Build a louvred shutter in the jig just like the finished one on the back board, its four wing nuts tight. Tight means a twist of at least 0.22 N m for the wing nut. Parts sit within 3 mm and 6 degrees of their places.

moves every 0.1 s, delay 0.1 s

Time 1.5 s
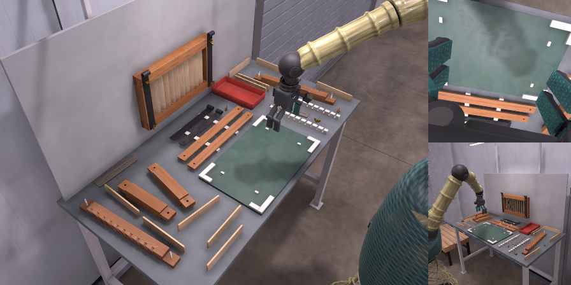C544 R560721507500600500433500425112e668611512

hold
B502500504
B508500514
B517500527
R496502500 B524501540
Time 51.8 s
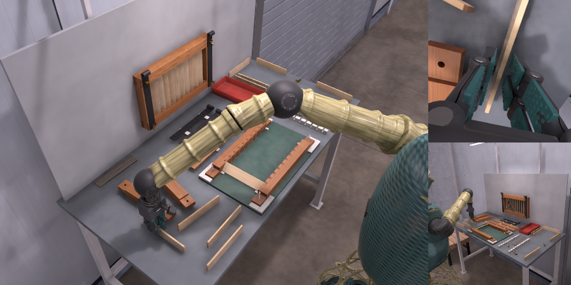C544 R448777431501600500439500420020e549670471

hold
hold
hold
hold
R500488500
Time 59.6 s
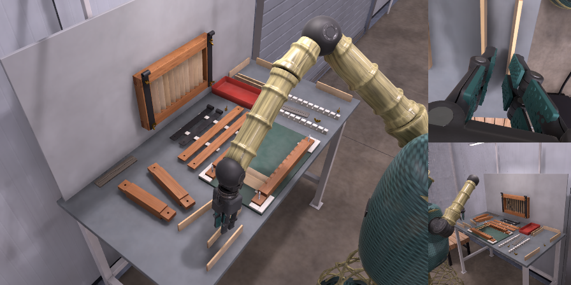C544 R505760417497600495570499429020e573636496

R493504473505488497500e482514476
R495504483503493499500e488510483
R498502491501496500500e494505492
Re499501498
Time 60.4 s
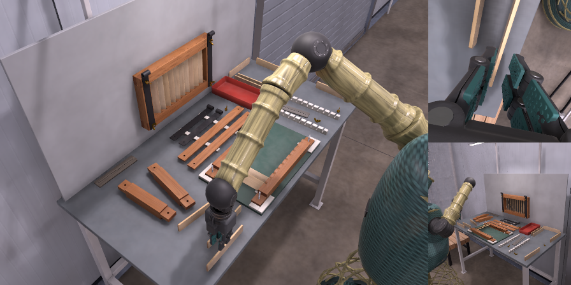C544 R503763408500600500579500439020e567641488

R500528500
R500528500
R501524500e491513497
R500517500500500500500
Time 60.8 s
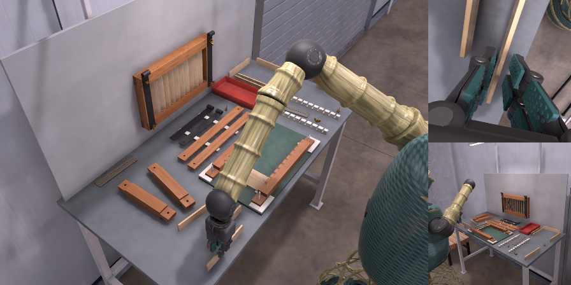C544 R503775408500600500579500439020e563647486

R500509500
R500503500
hold
R500500500500500500480
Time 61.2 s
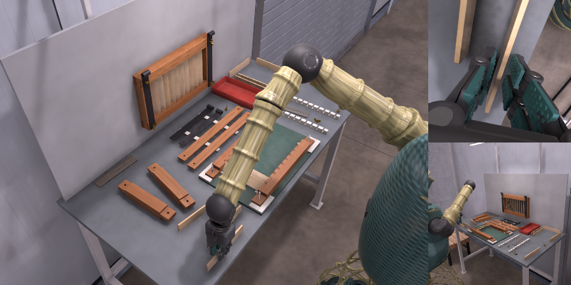C544 R503777408500600500579500439020e562648485

hold
hold
R501499500
hold
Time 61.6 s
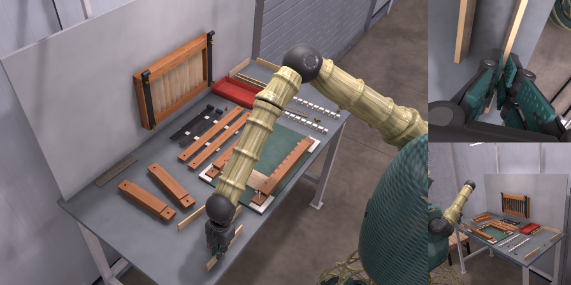C544 R503777408500600500579500439005e562648485

hold
hold
R500488500
R500475500
R501462501500501500500
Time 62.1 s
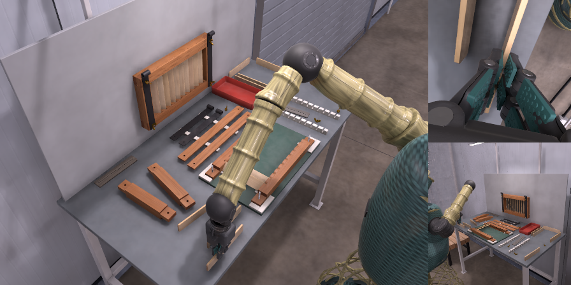C544 R503774408500600500579500439005e564645486

R502455504499502500500e517480513
R505457516498506501500e523478525
R509465528495511503500e528476533
R512477536494514503500e530479538
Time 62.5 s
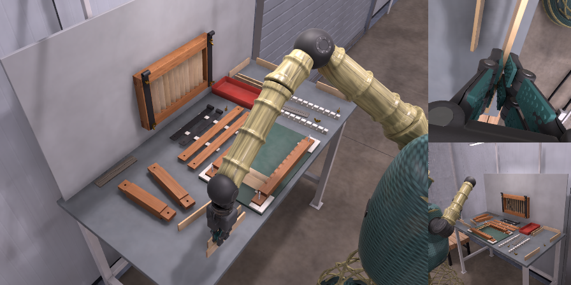C544 R504756413498600498575500433005e574635496

R513486540493516503500e531483540
R514492540492516503500e532486539
R514492541492516503500e533488539
R513491540492516502500e533491538
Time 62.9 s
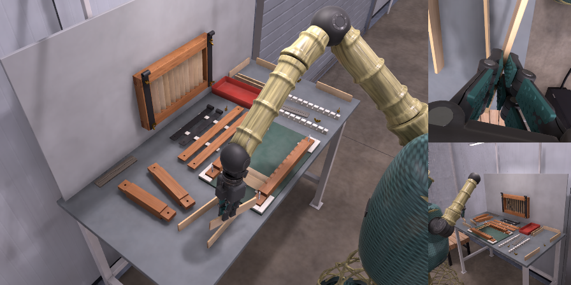C544 R510750430491599487557495418005e589628514

R513492540492515502500e534494537
R513494540492515502500e535497538
R514495541491516501500
R514497541491515500500
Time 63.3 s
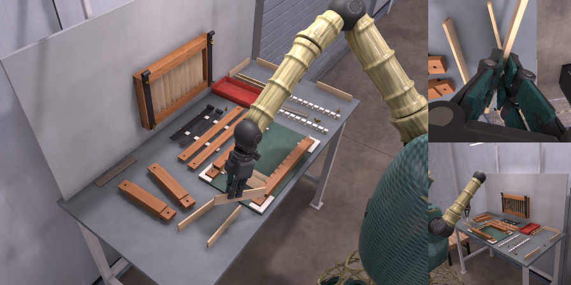C544 R516746449483596478536485408005e604626531

R513499540491515500500
R513500540490515500500
R513501540490515500500e536513539
R513503541490514499500e536517539
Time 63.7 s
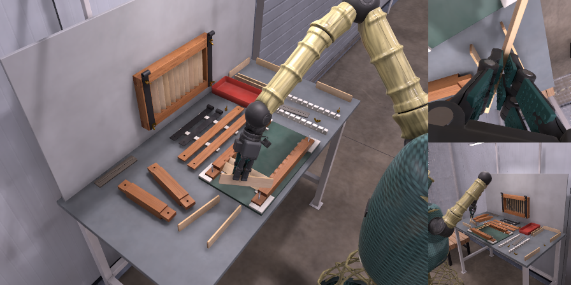C544 R522746467476592468513470405005e620630548

R513504540490514499500e537519537
R513506540490514499500
R514507540489514498500
R514508540488514498500
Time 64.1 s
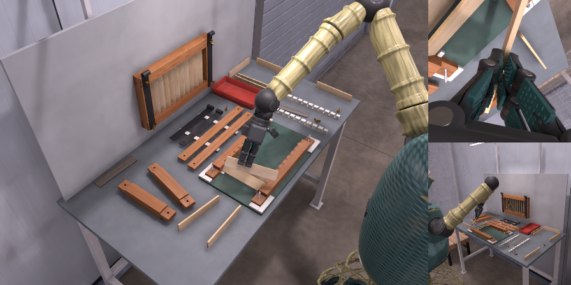C544 R527748485469586459492455411005e637640564

R513510541488514498500
R513510541488513497500e540537531
R513510540488512497500e540539529
R514511540488512497500e540539525
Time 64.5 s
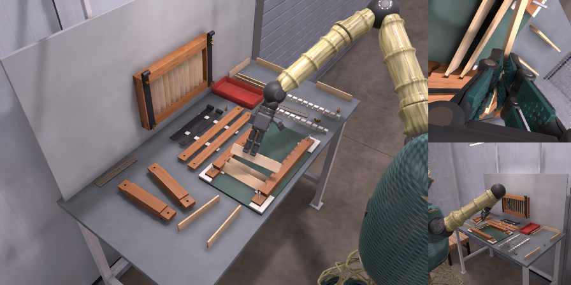C544 R533752503463579451473440425005e655655578

R513513538488512496500e538538521
R509520530490510497500
R505527520493507498500
R499525506
